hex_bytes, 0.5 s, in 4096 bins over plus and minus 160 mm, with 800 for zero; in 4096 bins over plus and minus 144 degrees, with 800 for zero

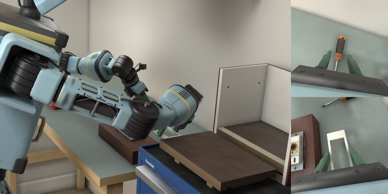R 118 673 1680, -29 82 50, 87 0 49, 59. L 32 655 1948, 48 82 32, 55 1 -84, 50. Base. Camera 728, 2 31 95, 100 -5 0

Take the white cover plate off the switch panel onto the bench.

71980F94F8008008008EE8008018008057FF7FA8C48027FC800
